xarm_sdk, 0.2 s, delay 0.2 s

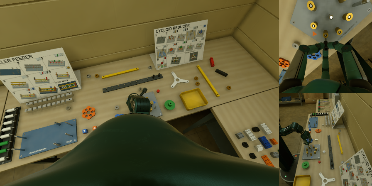R 359 -6 85, 0 0 -100, -94 -35 0, 8, tips 0 -12 151, 12 7 152, -10 6 152. Base. Camera 95 -5 792, 48 -4 -88, -8 -100 0
arm.set_servo_cartesian([359.2, -5.6, 84.8, 180.0, -0.2, -69.3])
arm.set_gripper_position(47)
arm.move_thumb(0.0, -11.8, 151.5)
arm.move_index(12.2, 7.0, 151.7)
arm.move_middle(-9.9, 5.7, 152.2)
base.move(0.0, 0.0, 0.0)

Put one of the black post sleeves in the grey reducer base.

arm.set_servo_cartesian([359.9, -5.6, 48.9, 180.0, -0.2, -69.3])
arm.set_gripper_position(0)
arm.move_thumb(0.0, -10.9, 150.5)
arm.move_index(9.7, 5.5, 150.2)
arm.move_middle(-7.9, 4.2, 150.7)
